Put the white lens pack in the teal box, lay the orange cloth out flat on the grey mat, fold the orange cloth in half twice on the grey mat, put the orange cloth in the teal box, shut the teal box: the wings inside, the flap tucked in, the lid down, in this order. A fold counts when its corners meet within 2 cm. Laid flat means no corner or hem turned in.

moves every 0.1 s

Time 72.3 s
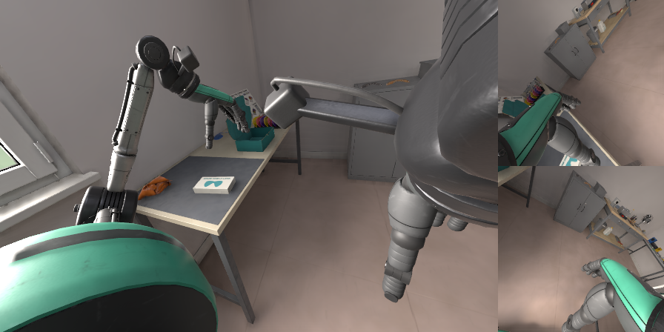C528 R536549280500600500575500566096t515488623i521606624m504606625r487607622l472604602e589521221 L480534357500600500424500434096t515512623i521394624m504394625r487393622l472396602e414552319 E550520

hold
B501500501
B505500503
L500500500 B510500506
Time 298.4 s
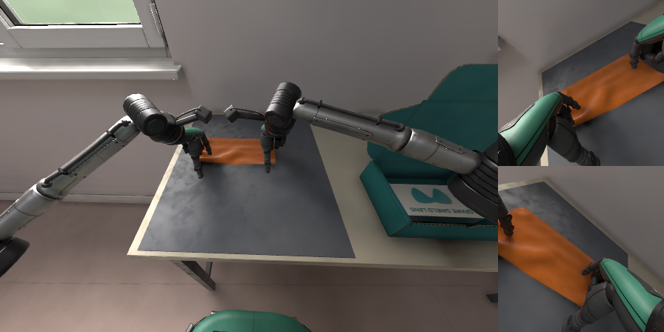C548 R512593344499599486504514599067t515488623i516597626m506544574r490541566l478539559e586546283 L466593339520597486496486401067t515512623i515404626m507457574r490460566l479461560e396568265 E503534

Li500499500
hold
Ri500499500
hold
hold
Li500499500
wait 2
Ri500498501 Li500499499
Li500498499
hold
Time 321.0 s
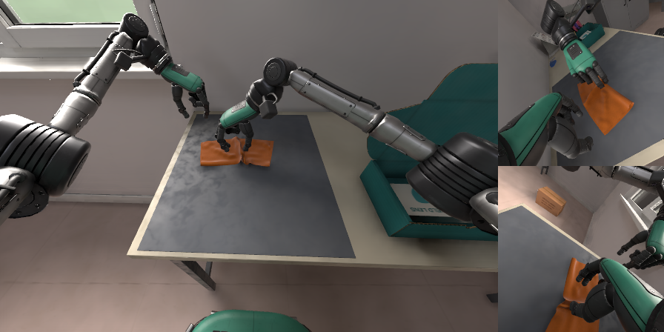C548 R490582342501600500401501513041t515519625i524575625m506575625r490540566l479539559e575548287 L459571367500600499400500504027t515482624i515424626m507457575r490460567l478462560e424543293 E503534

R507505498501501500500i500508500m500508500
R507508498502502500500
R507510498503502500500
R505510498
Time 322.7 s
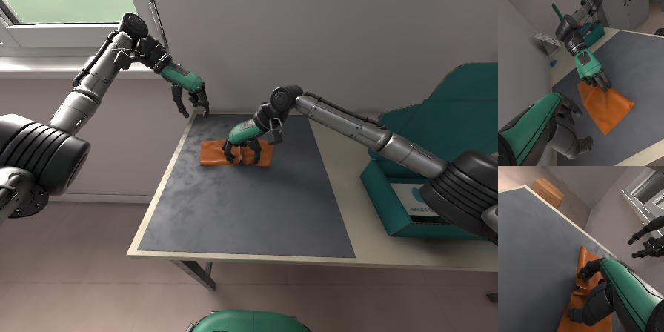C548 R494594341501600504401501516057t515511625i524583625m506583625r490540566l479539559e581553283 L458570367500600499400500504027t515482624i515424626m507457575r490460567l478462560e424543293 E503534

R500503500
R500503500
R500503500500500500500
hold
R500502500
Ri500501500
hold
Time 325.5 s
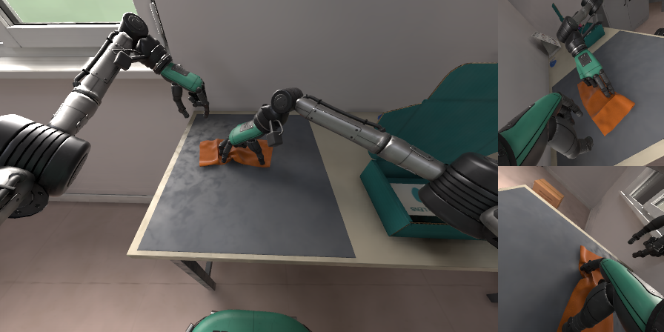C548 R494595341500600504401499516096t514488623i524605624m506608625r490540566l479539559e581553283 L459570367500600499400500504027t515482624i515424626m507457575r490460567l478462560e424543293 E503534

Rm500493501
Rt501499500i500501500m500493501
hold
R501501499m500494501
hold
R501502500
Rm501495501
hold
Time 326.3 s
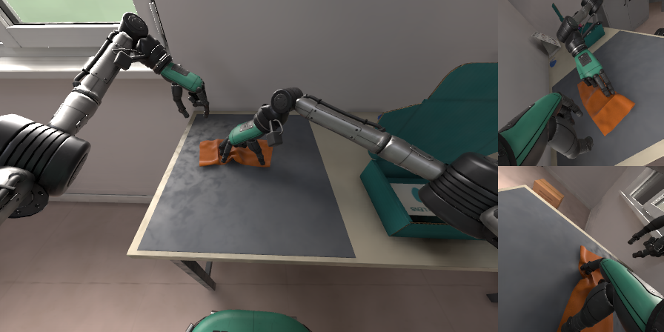C548 R494594341500600504401500516096t516487623i524606624m506606625r490540566l479539559e581553283 L459570367500600499400500504027t515482624i515424626m507457575r490460567l478462560e424543293 E503534

hold
hold
Rm500496501
hold
hold
hold
Rm500497501
R501501500
hold
R501502500
Rm500497501
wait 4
Rm500498501
hold
hold
hold
R500501500
hold
R500502500m499498500
hold
hold
hold
R501501500
Rm500499500
R501502500
hold
Rm500499501
hold
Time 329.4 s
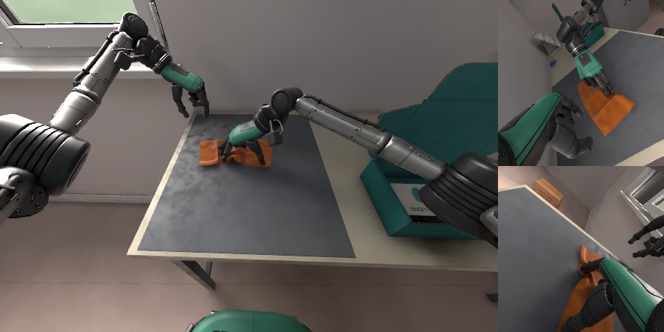C548 R494595341500600504401500516096t516487623i524606624m506606625r490540566l479539559e581553283 L459570367500600499400500504027t515482624i515424626m507457575r490460567l478462560e424543293 E503534

hold
R500496500500501499500t499505502i500499501m500498501 L498499500499497500500
R500490500499502499500t499513502i500493501m500493500 L495499500498495500500
R500484500499503499500t500517501i500488501m500488499 L492498500497493499500
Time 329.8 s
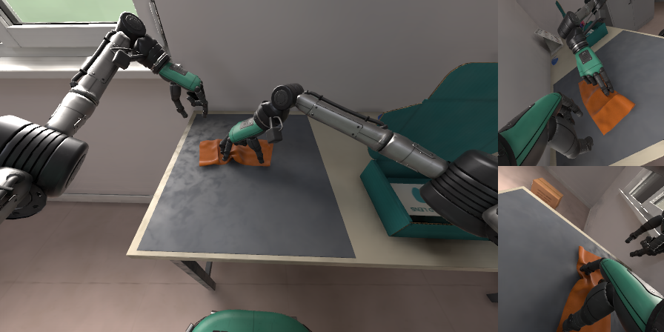C548 R494592341501600503402501518091t515496625i524600626m506602626r490540566l479539559e581552283 L457570366500600497400500499027t515482624i515424626m507457575r490460567l478462560e423543292 E503534

R500482500500504500500t500513500i500489500m500490499 L490497500496490499500
R499484500501508501500t500510500m500489500 L487497500495488499500
R497488499502512502500t500506500i500493499m500487500 L485497500495486498500
R495491498503514502500t500508500i500489500m500488500 L485497500495485498500
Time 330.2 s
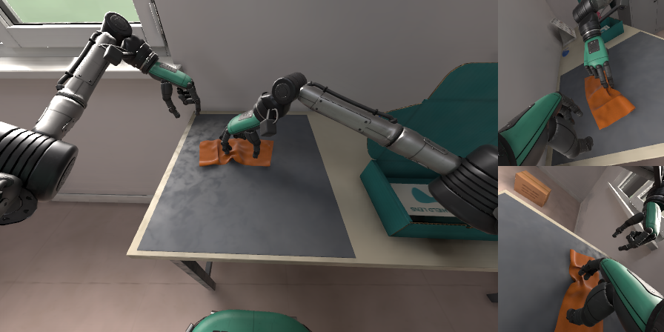C548 R494586341500600505405498532064t515508625i524589625m506586625r490540566l479539559e583550283 L451569366504599490402502480027t515482624i515424626m507457575r490460567l478462560e419544291 E503534

R493493498503514502500i500488500m500490500 L485497500494485499500
R490494498503514502500t500504500i500495500m500495500 L486497501494486499500
R489495498504514501500t500499500m500499500 L487498501494486498500
R487496496504514501500t500510499i499495500m500495499r500500499l500500499e497495502 L487499500494485498500
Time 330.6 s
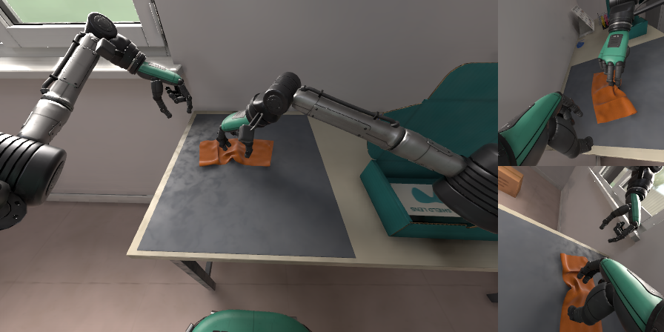C548 R489584341500599511414494551053t515512624i524581625m506580625r490540566l479539559e584549283 L446568366509598482409501459027t515482624i515424626m507457575r490460567l478462560e415545289 E503534

R485496496504515502500t500501500i500498500m500499500r500501500l500500501 L487500500494485498500
R485496496503515502500t500506500i500496500m500496500r500500499l500500499 L487500499494486497500
R486498496503514502500t500497500i500501500m500502501r500500501l500500501 L488500499494486496500
R487499498504514501500 L488500499494486495500
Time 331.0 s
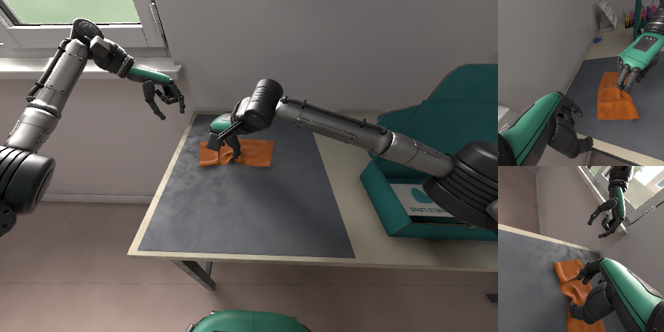C548 R483583339499599516428489568046t515517624i523578625m506578625r490540566l479539559e580549285 L441568366519595476420501440027t515482624i515424626m507457575r490460567l478462560e411547286 E503534

R487500499504514501500i500501500m500502500 L488500499495487493500
R487500499504515500500 L488501498495487493500
R487501498504515500500 L489501497495487493500
R488501498504514499500 L490501496495486493500
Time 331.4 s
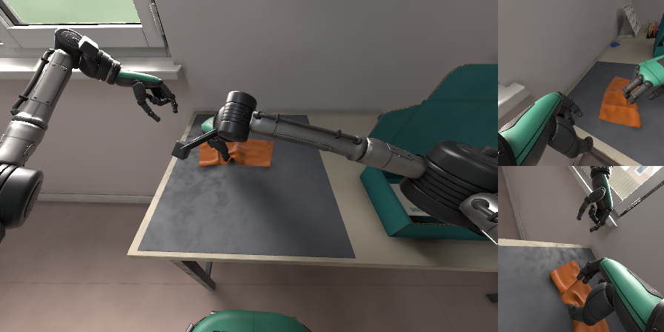C548 R478583339503598521445484582049t515515624i524579625m506579625r490540567l479539560e573550287 L436568365534591475434504425027t515482624i515424626m507457575r490460567l478462560e406551282 E503534

R488501499504514499500e478498506 L490502496495486493500
R487501500504515499500 L490502496495487493500e486508486
R487503499503515499500 L490503496494487493500
R486502498504514499500 L490502496494487493500
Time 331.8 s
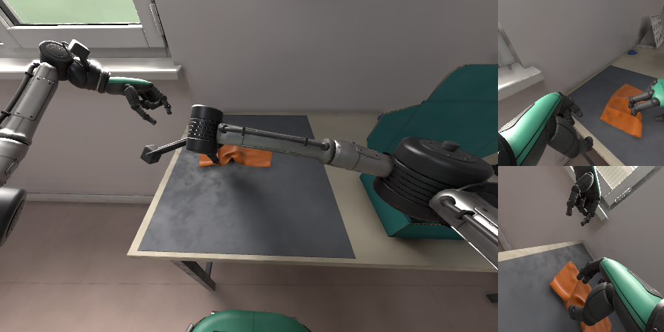C548 R472584339509596525464480591049t515515624i524579625m506579625r490540567l479539560e562550289 L432569364548584476452503412027t515482624i515424626m507457575r490460567l478462560e400555276 E503534

R486503498504514499500 L491503496495487493500
R488502499504512500500 L492503496496488494500
R490503500503510499500 L495503496496490495500
R492502499502508499500e482496500 L497502496497493496500
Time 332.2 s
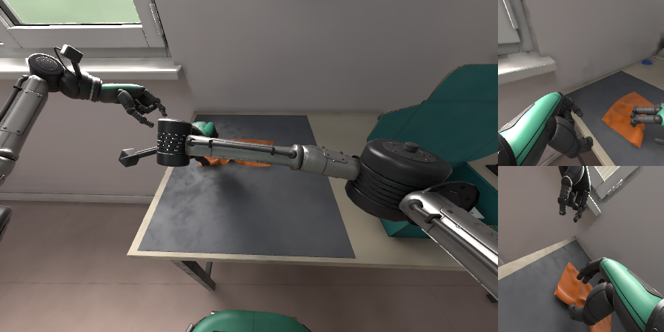C548 R467585339515595527480476595049t515515624i524579625m506579625r490540567l479539560e551551289 L430570362559578480467501406027t515482624i515424626m507457575r490460567l478462560e395559270 E503534

R494501499501506500500 L498501497498495497500
R497500500501503500500 L498500498
R500500500
L501500500500500500500
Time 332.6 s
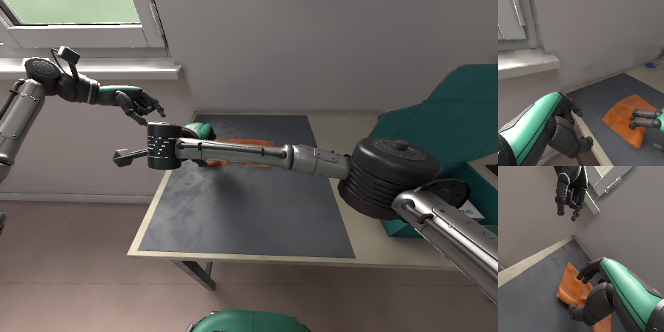C548 R466585339516595528484475595049t515515624i524579625m506579625r490540567l479539560e548550288 L429571362561577481470500405027t515482624i515424626m507457575r490460567l478462560e394560268 E503534

L501500500
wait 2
R499501500
R498502500501500500500
R497503500
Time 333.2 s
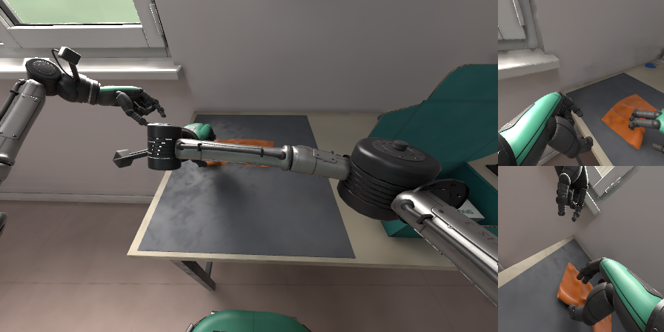C548 R466586339516595528484474595049t515515624i524579625m506579625r490540567l479539560e547550288 L429571362561577481470500405027t515482624i515424626m507457575r490460567l478462560e394560268 E503534

R496504500502500501500e498499500
R496506500503500501500
R497506500
R498507499502499500500
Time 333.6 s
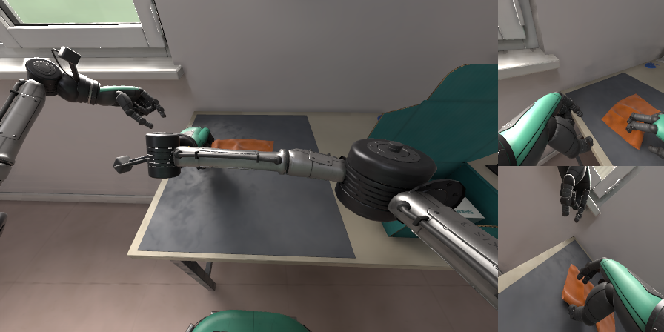C548 R464588339515594531484471594049t515515624i524579625m506579625r490540567l479539560e546550288 L429571362561577481470500405027t515482624i515424626m507457575r490460567l478462560e394560268 E503534

R499508499502499500500
R500508500
R500506501
R500503503
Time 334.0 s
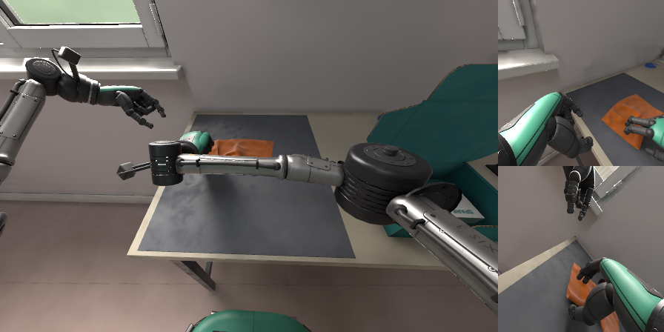C548 R464591339515593533483470594049t515515624i524579625m506579625r490540567l479539560e546552288 L429571362561577481470500405027t515482624i515424626m507457575r490460567l478462560e394560268 E503534

R500501506
R499499508
R498499509
R498500509
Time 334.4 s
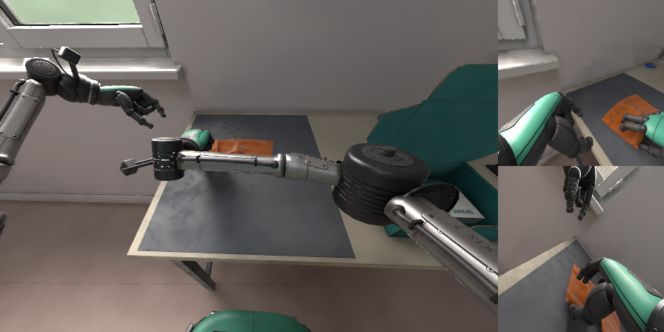C548 R463592343515593533483470594049t515515624i524579625m506579625r490540567l479539560e545552288 L429571362561577481470500405027t515482624i515424626m507457575r490460567l478462560e394560268 E503534

R498500508501500501500
R499500506
R500500505
R500500504
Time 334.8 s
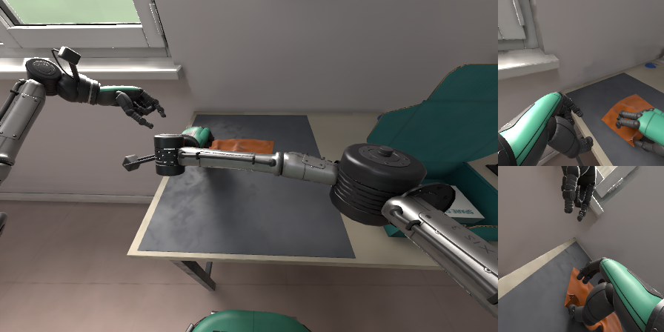C548 R463592346515593533484469594049t515515624i524579625m506579625r490540567l479539560e544552287 L429571362561577481470500405027t515482624i515424626m507457575r490460567l478462560e394560268 E503534

R499500503
hold
hold
hold
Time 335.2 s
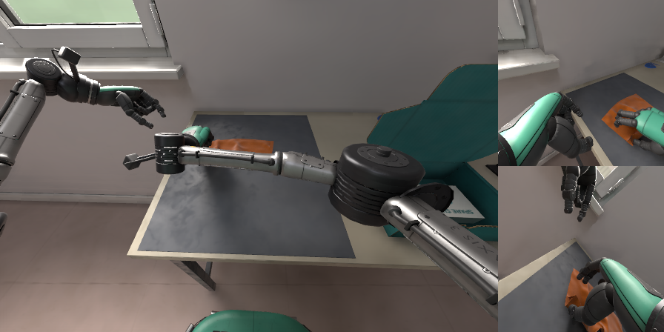C548 R463592347514593533483469594049t515515624i524579625m506579625r490540567l479539560e544552287 L429571362561577481470500405027t515482624i515424626m507457575r490460567l478462560e394560268 E503534

R501500499497500499500t500505500i500495500m500495500
R501501497494500499500
R501501497492500499500t500505500i500495500m500495500
R501501497492500498500t500504500i500495500m500495500
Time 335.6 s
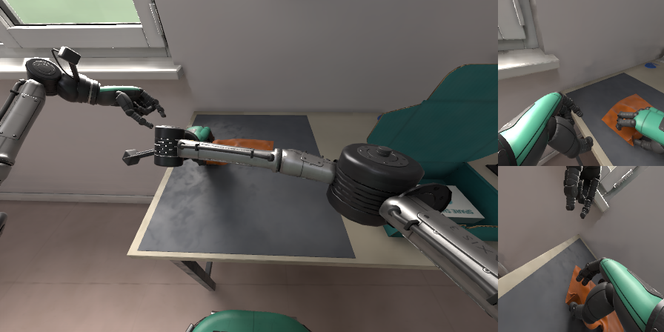C548 R463593346516596525483478596039t515519624i524573625m506574625r490540567l479539560e543551287 L429571362561577481470500405027t515482624i515424626m507457575r490460567l478462560e394560268 E503534

R500501497493500498500t500503500i500495500m500495500e496495501
R500501497493500499500t500503500i500495500m500495500
R501502497493500499500t500503500i500495500m500495500
R501502497493501499500t500504500i500495500m500495500e497494501
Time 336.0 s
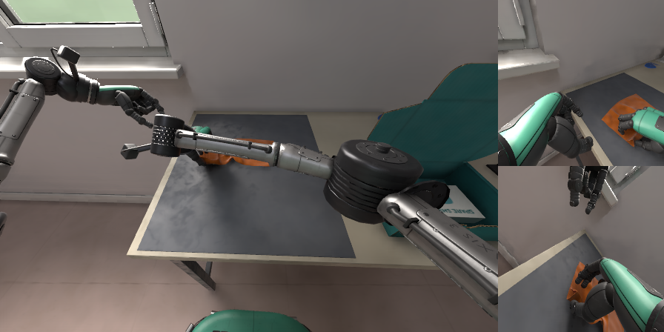C548 R463594344518597514483489598029t515523624i524567625m506567625r490540567l479539560e542550287 L429570361561577481470500405027t515482624i515424626m507457575r490460567l478462560e394560268 E503534

Rt500504500i500495500m500495500
Rt500503500i500495500m500495500
R500500500499500500500t500504500i500495500m500495500
Rt500504500i500495500m500495500
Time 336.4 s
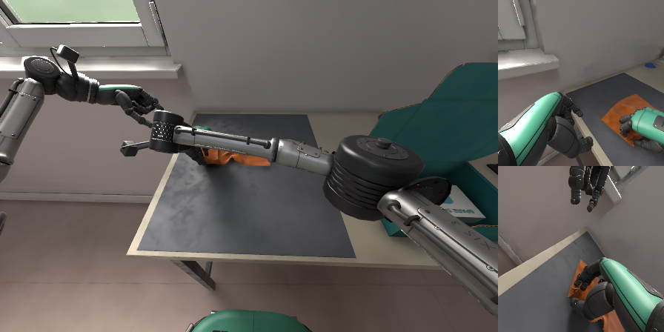C548 R464594343519598511484492598019t515527624i524561626m506561625r490540567l479539560e541548288 L429570361561577481470500405027t515482624i515424626m507457575r490460567l478462560e394560268 E503534

Rt500504500i500494500m500495500
R500499499t500504500i500494500m500495500
Rt500504500i500494500m500495500
Rt500504500i500494500m500495500
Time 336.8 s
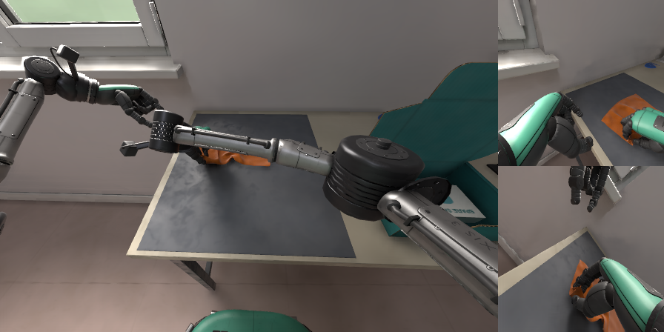C548 R463593343519598511483492598008t516532624i524554626m506555625r490540567l479539560e541548288 L429570361561577481470500405027t515482624i515424626m507457575r490460567l478462560e394560268 E503534

Rt499504500i500494499m500495500
Rt499505500i500493499m500495500
Rt500505500m500495500
Rt500506500m500495500
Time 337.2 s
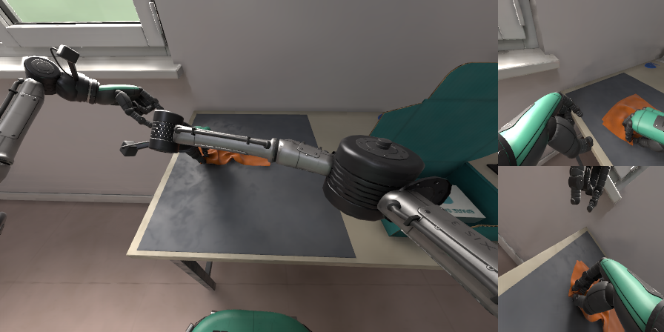C548 R463593343519598511483492598000t515535625i524549625m506550626r490540567l479539560e541548288 L429570361561577481470500405027t515482624i515424626m507457575r490460567l478462560e394560268 E503534

Rt500507500
Rt500508499
Rt501508498m500496498r500500499l500500499
Rt502516494i497494497m499492495r500500497l500500498
Rt502523491i496490496m498489493l501500497
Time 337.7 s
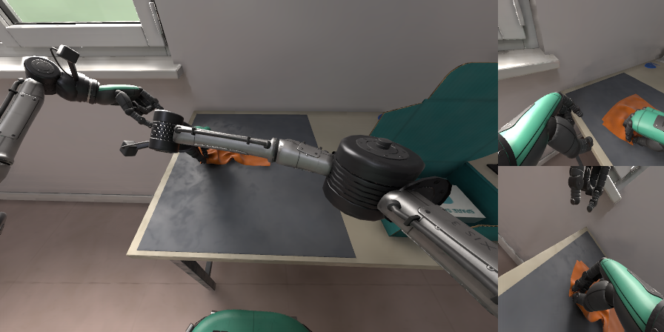C548 R463593343519598511483492598000t515537625i524549625m507548626r490540565l479539559e541548288 L429570361561577481470500405027t515482624i515424626m507457575r490460567l478462560e394560268 E503534

R501501500t502525490i496490496m498488493r500500497
Rr500500497l501501497
Ri497490496m497489494r500500497
Rr500500497l500500498
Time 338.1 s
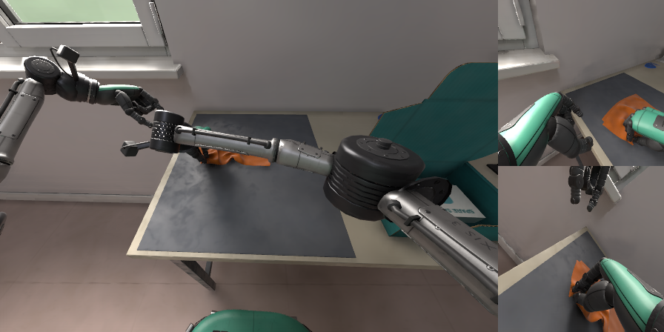C548 R464594343519598511483492598000t515537625i524547625m504547626r490540561l479540555e541548288 L429570361561577481470500405027t515482624i515424626m507457575r490460567l478462560e394560268 E503534

Rr500500497l500500498
Rl500500498
R500500500r500501497l500501498
Rl500501498
hold
Rr500501499l500501499
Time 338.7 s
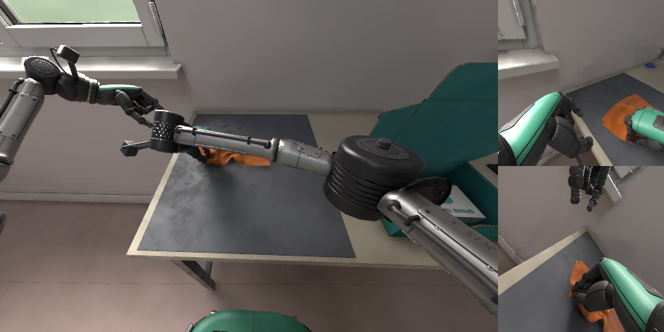C548 R464594343519598511483492598000t515537625i524547625m502546625r490541557l478541552e541548288 L429570361561577481470500405027t515482624i515424626m507457575r490460567l478462560e394560268 E503534

Rl500501499
Rr499501499
Rr499501499
hold
Rr500501499
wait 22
R501496500500500501500
R502492500500501502500e504491502
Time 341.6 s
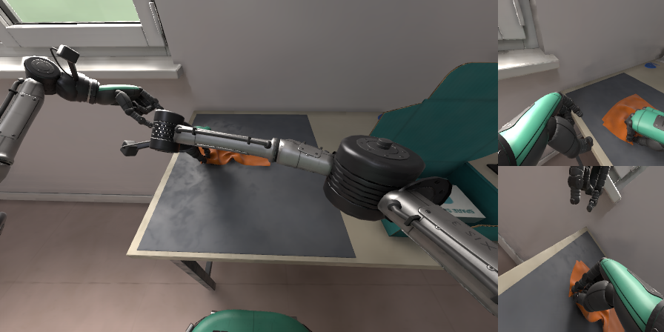C548 R464593343518598511483492598000t515538625i525547625m502546625r490543556l478542551e541548288 L429570361561577481470500405027t515482624i515424626m507457575r490460567l478462560e394560268 E503534

R502488501500501503500e506486503
R502485501500502505500
R503485501499504508500e511490504
R505484503498505510500e514486505
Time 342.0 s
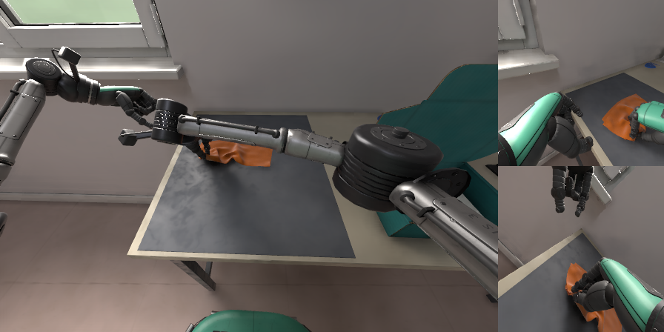C548 R464588344511599510488491599000t515538625i525547625m502546625r490543556l478542551e545543289 L429571362561577481470500405027t515482624i515424626m507457575r490460567l478462560e394560268 E503534

R507485505498506511500e516487504
R508487505498507512500
R507489505498507512500e516495501
R507491505498506512500
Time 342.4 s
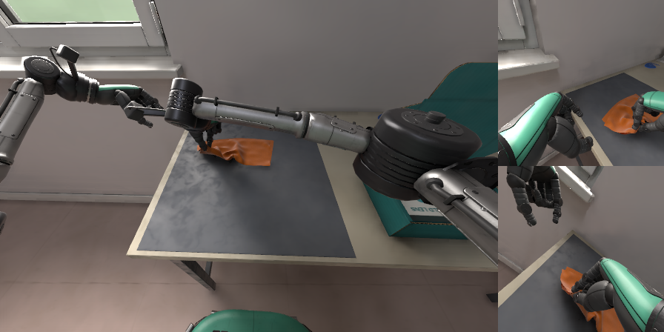C548 R467582346494600507499493600000t515538625i525547625m502546625r490543556l478542551e552539290 L429570361561577481470500405027t515482624i515424626m507457575r490460567l478462560e394560268 E503534

R507491505498507511500
R507492504499508511500
R507492504500508511500
R508493505500509510500
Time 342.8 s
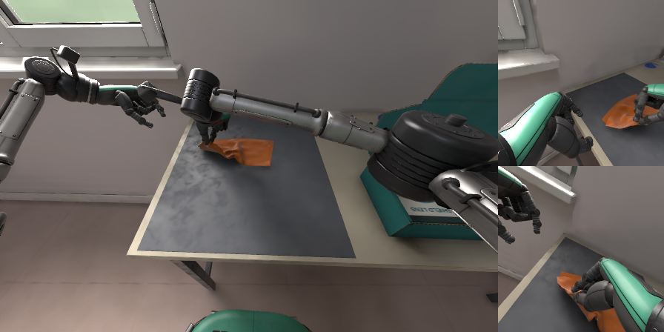C548 R469578348478597507511495599000t515538625i525547625m502546625r490543556l478542551e558541290 L429570361561577481470500405027t515482624i515424626m507457575r490460567l478462560e394560268 E503534

R507494504500509510500e511502499
R507495503500508510500
R506495503500507509500
R505496503500506508500
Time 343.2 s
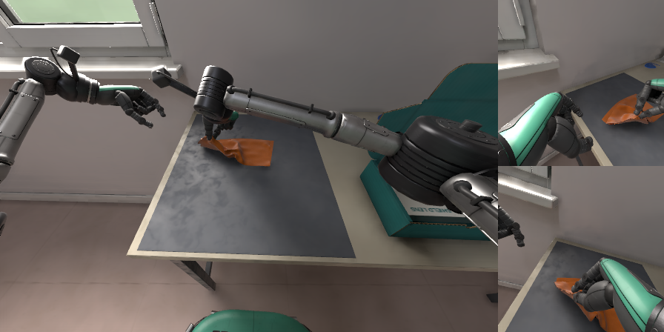C548 R472576350465593510524498597000t515538625i525547625m502546625r490543556l478542551e562543290 L429570361561577481470500405027t515482624i515424626m507457575r490460567l478462560e394560268 E503534

R504497503500505506500
R503499502500504504500
hold
hold
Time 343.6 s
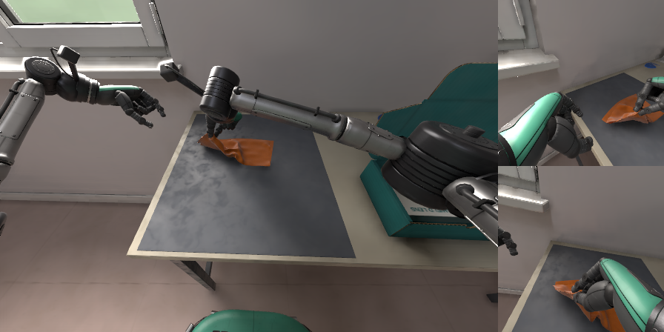C548 R473575351460591513529500596000t515538625i525547625m502546625r490543556l478542551e564544289 L429570361561577481470500405027t515482624i515424626m507457575r490460567l478462560e394560268 E503534

hold
hold
R500496499
R499493499
R497490499
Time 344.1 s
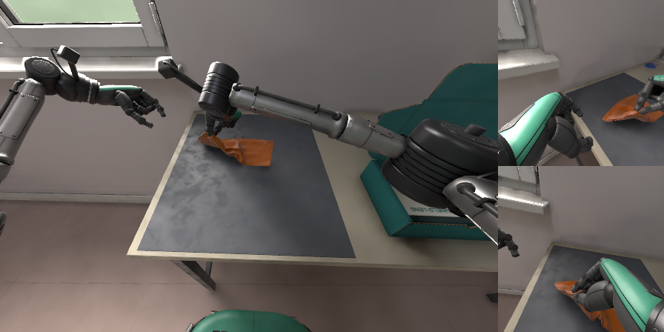C548 R472573351460591513529500596000t515538625i525547625m502546625r490543556l478542551e564544290 L429570361561577481470500405027t515482624i515424626m507457575r490460567l478462560e394560268 E503534

R496487500
R496484500499500500500
R497481500
R497479501500499500500
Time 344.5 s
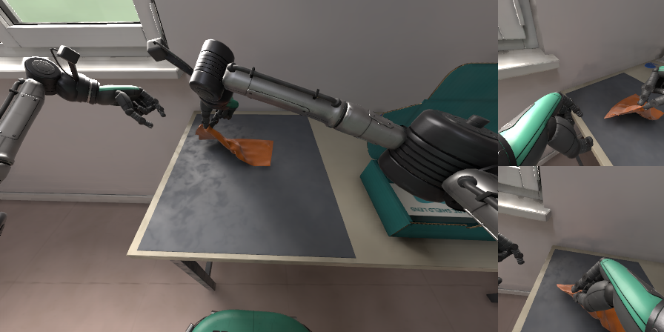C548 R471566351460591512529500596000t515538625i525547625m502546625r490543556l478542551e561541290 L429570361561577481470500405027t515482624i515424626m507457575r490460567l478462560e394560268 E503534

R497480500500497500500e498488501
R497482500500497500500
R498484500500498501500
R498489500500498501500
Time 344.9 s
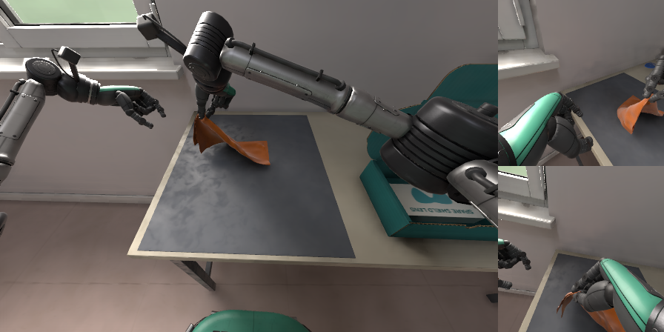C548 R469559351459591510525501597000t515538625i525547625m502546625r490543556l478542551e560537291 L429571362561577481470500405027t515482624i515424626m507457575r490460567l478462560e394560268 E503534

R499492501
hold
hold
hold
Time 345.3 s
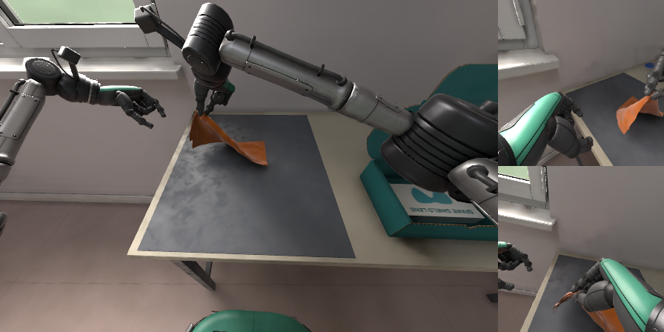C548 R469558351459590510525501597000t515538625i525547625m502546625r490543556l478542551e560536291 L429571362561577481470500405027t515482624i515424626m507457575r490460567l478462560e394560268 E503534

hold
hold
hold
hold
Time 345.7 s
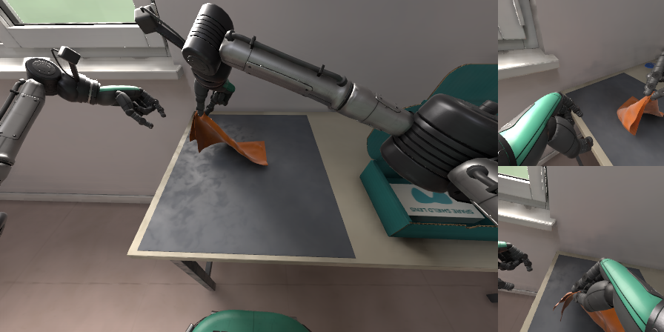C548 R469558351459590510525501597000t515538625i525547625m502546625r490543556l478542551e560536291 L429571362561577481470500405027t515482624i515424626m507457575r490460567l478462560e394560268 E503534

hold
hold
hold
hold
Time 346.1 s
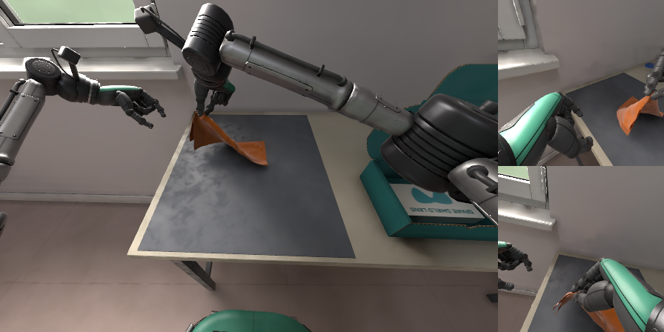C548 R469558351459590510525501597000t515538625i525547625m502546625r490543556l478542551e560536291 L429571362561577481470500405027t515482624i515424626m507457575r490460567l478462560e394560268 E503534

hold
hold
hold
hold
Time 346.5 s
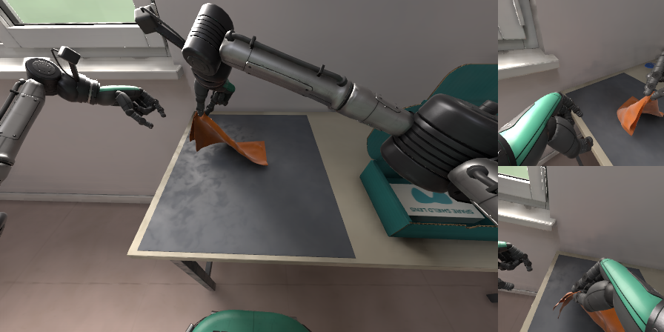C548 R469558351459590510525501597000t515538625i525547625m502546625r490543556l478542551e560536291 L429571362561577481470500405027t515482624i515424626m507457575r490460567l478462560e394560268 E503534

R500499499
hold
hold
hold
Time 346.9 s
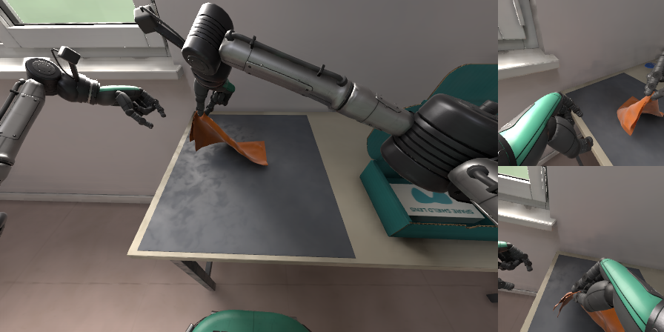C548 R469558351459590510525501597000t515538625i525547625m502546625r490543556l478542551e560536291 L429571362561577481470500405027t515482624i515424626m507457575r490460567l478462560e394560268 E503534

hold
hold
hold
hold
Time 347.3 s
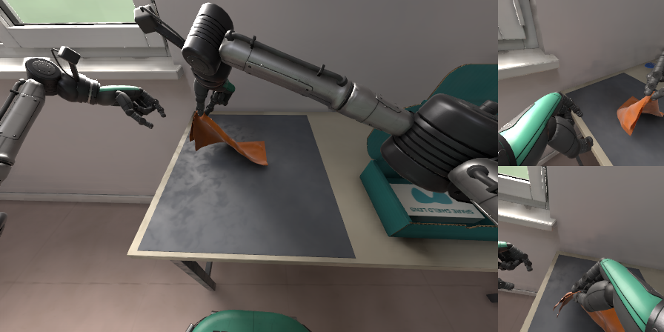C548 R469558351459590510525501597000t515538625i525547625m502546625r490543556l478542551e560536291 L429571362561577481470500405027t515482624i515424626m507457575r490460567l478462560e394560268 E503534

hold
hold
hold
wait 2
L500499499500499500500
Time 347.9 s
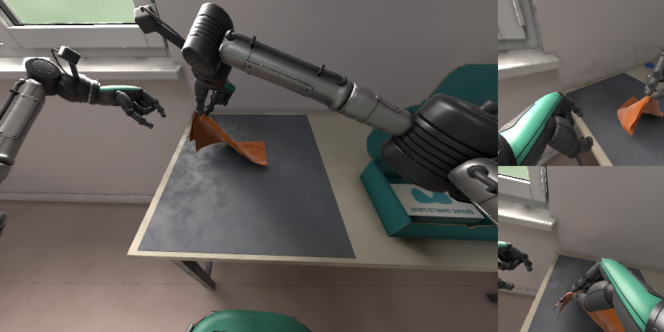C548 R469558351459590510525501597000t515538625i525547625m502546625r490543556l478542551e560536291 L429571362561577481470500405027t515482624i515424626m507457575r490460567l478462560e394560268 E503534

L500499497500497499500t500501500i500499500
L500499494501495498500
L499499491501493497500
L499498488501490496500
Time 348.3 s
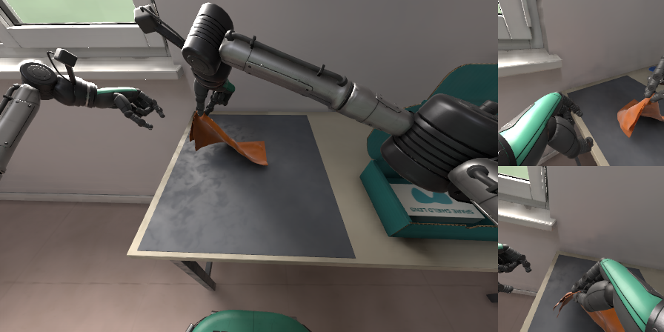C548 R469558351459590510525501597000t515538625i525547625m502546625r490543556l478542551e560536291 L429570360564575486477502403028t515483624i515423626m507457575r490460567l478462560e391562263 E503534

L500499485502488496500
L502500483502486495500e479500463
L503500483502485494500
L504500483502485494500
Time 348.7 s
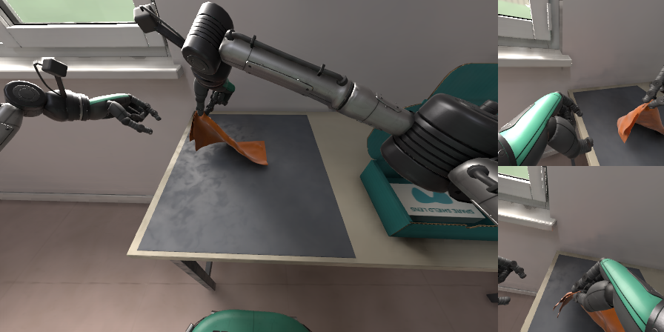C548 R469557351459590510525501597000t515538625i525547625m502546625r490543556l478542551e560536291 L430570353571571503498505400028t515483624i515423626m507457575r490460567l478462560e383562247 E503534

L505500484502485494500
L506500486502485494500
L506501488502485495500
L507501489502486495500
